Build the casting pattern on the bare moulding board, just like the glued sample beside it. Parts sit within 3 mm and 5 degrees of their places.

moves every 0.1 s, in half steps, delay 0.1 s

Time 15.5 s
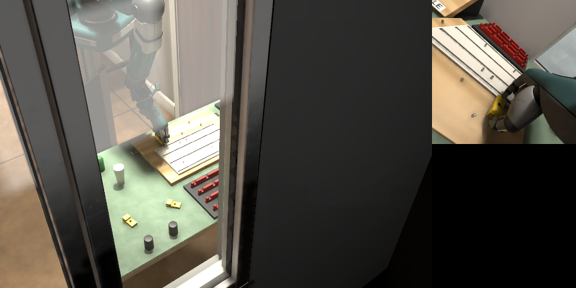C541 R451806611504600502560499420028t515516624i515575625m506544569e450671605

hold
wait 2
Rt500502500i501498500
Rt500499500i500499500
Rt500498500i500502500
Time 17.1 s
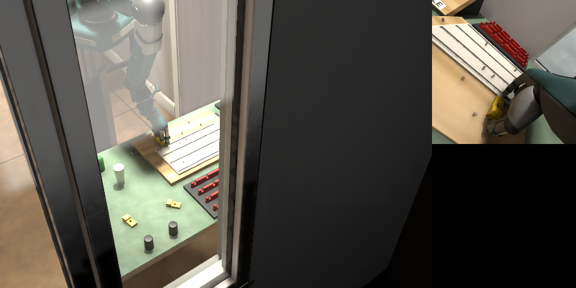C541 R451806611504600502560499420039t515509624i515583625m506544574e450672605

R500472500
R504464482496496501500i500501500
R510466448487490507500i500499500
R514476421480484511500i500498500
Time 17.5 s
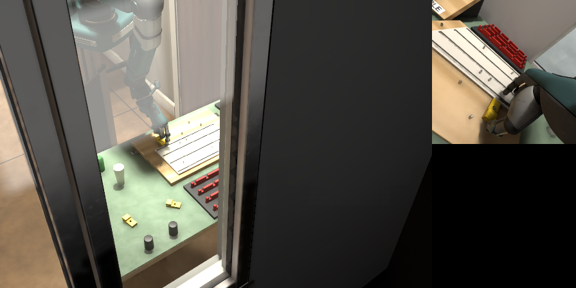C541 R451802609503600501561498421041t515509624i515586625m506544574e448667606

R518488408477480514500
R519496404476480516500
R519500404476480516500
R516500407476480516500
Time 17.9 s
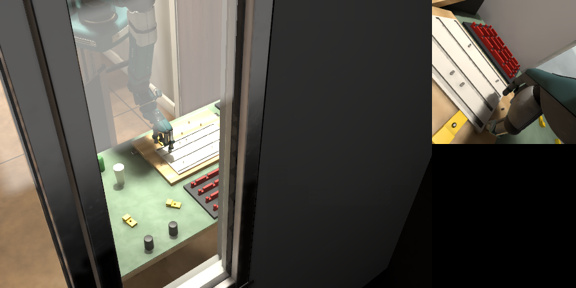C541 R455798588494598483573493432040t515509624i515584625m506544574e442661603

R516500407476480516500
R515500408477480517500
R516500409476480519500
R515502411476480519500
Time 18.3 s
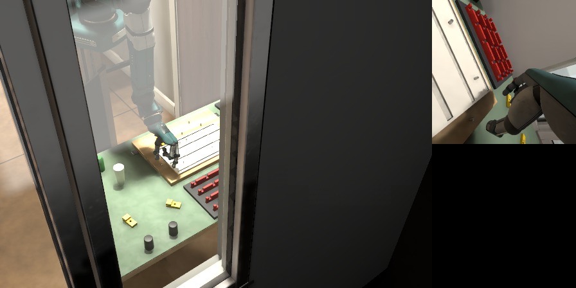C541 R459798567486593465583492445040t515509624i515584625m506544574e439663600

R516502412476480519500
R516502412478480520500
R515506414478482520500
R514514426480484517500
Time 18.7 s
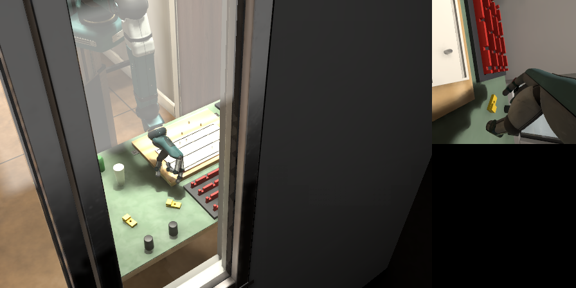C541 R462799550481584450590495457040t515509624i515584625m506544574e437667598

R511522446485488513500
R507520467490492507500
R503510486
hold
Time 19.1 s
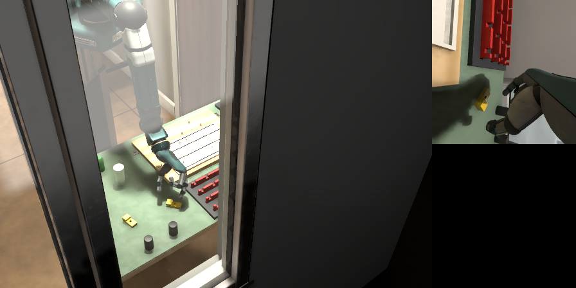C541 R464802537478576438594500466040t515509624i515584625m506544574e437675596

hold
R508514500499498501500
R517528497497496500500
R514538497497496500500
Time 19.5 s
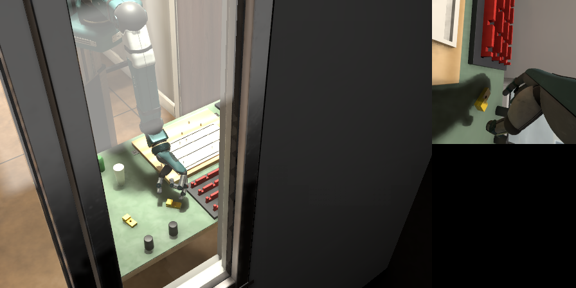C541 R465804537478575438595500467040t515509624i515584625m506544574e437678596

R508538500
R504530501
R503522500
R501512501
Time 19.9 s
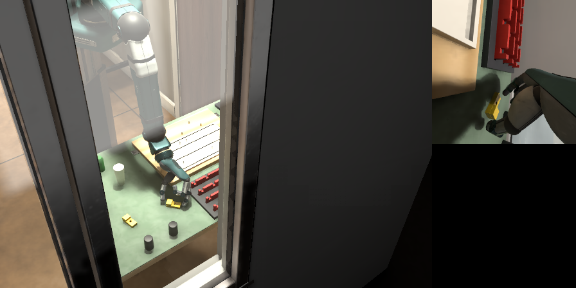C541 R467811536479574437595500469040t515509624i515584625m506544574e438685596

hold
hold
hold
Rt500505500i500495500
hold
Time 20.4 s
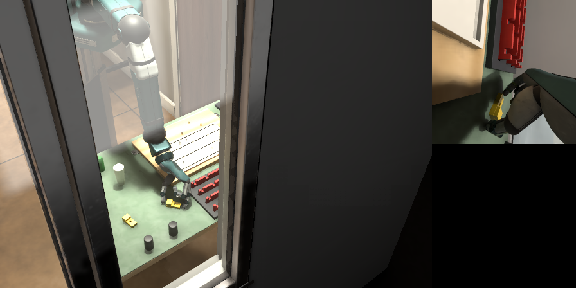C541 R467812537479574437595500469040t515509624i515584625m506544574e438685596

Ri500495500
Rt500504500i500495500
Ri500495500
Rt500504500i500495500
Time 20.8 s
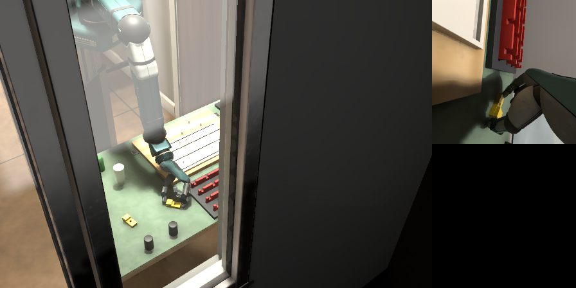C541 R467812537479574437595500469031t515515624i515577626m506544574e438685596

Rt500499500i500499500
Rt500503500i500496499m500500499
Rm500500497
Rt500505500
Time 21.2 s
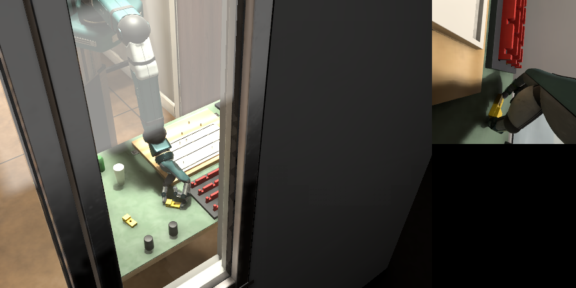C541 R467812537479574437595500469030t515515624i515575625m506544573e438685596

R500498497506504497500t501505500m500500497
R500498497517512494500m500500497
R500496494528522488500i501496500
R500496492537532483500
